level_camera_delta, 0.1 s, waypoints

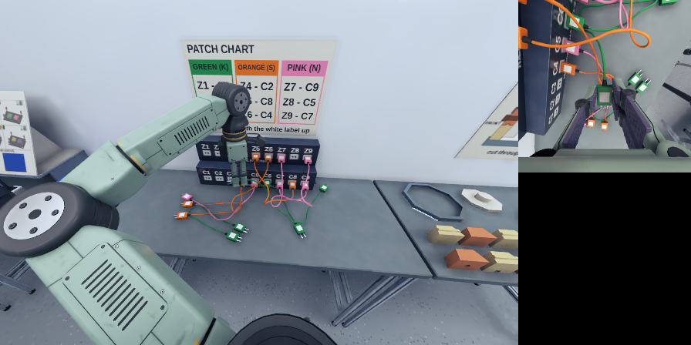R -66 365 429, 0 100 0, 22 0 -98, 24. Base. Camera 1360, 0 62 78, 100 0 0

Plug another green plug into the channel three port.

R462486527501584500476 B500500500
